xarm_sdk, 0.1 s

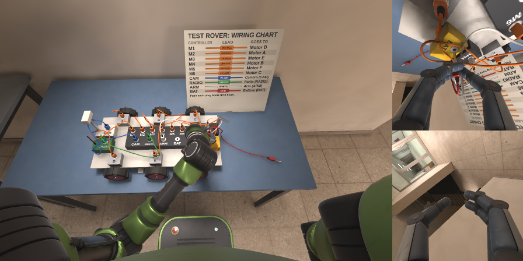R 108 -862 1209, 20 -87 -44, 39 49 -78, 26, tips 0 -22 146, 12 21 147, -12 21 147. L 467 -57 972, 48 -36 -80, 77 62 18, 0, tips 0 9 144, 12 2 142, -12 -13 147. Base. Head -1 60. Camera 98 -4 1647, 50 -1 -87, -3 -100 0
right.set_servo_cartesian([108.2, -861.9, 1209.1, -119.6, 26.0, 179.1])
right.set_gripper_position(177)
right.move_thumb(0.0, -22.4, 145.8)
right.move_index(11.5, 20.6, 146.6)
right.move_middle(-11.5, 21.1, 146.6)
left.set_servo_cartesian([467.2, -57.4, 972.4, 167.2, 34.5, 121.5])
left.set_gripper_position(0)
left.move_thumb(0.0, 9.4, 144.4)
left.move_index(11.5, 2.0, 142.5)
left.move_middle(-11.5, -13.3, 147.2)
base.move(0.0, 0.0, 0.0)
head.move(-1.5, 60.0)

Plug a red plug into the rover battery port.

right.set_servo_cartesian([108.1, -861.9, 1209.1, -119.5, 26.0, 179.1])
right.set_gripper_position(178)
right.move_thumb(0.0, -22.4, 145.9)
right.move_index(11.5, 20.7, 146.5)
right.move_middle(-11.5, 21.4, 146.6)
left.set_servo_cartesian([468.7, -55.6, 991.8, 168.5, 35.9, 122.2])
left.move_thumb(0.0, -1.0, 140.2)
left.move_index(11.5, 2.9, 142.1)
left.move_middle(-11.5, 3.5, 140.1)
base.move(0.0, -0.1, 0.0)
